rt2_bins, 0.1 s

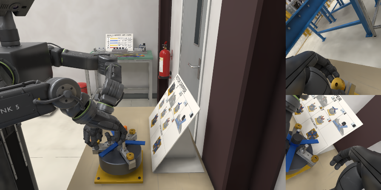R 443 -300 211, 0 0 -100, 91 42 0, 51, tips 13 7 104, 20 71 105, 5 71 105, -8 34 55, -18 33 50. L 367 -164 119, 0 0 -100, 60 80 0, 21, tips 12 -17 105, 19 -50 104, 5 -49 104, -8 -36 47, -18 -35 43. Base. Camera 535 -759 542, 1 93 -38, 100 -2 -1

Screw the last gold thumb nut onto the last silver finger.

0 128 128 128 128 128 128 93 128 128 128 128 128 128 128 128 128 128 128 128 128 128 128 142 130 128 128 128 128 194 128 131 129 128 126 128 128 126 129 128 128 128 128 128 128 128 128 128
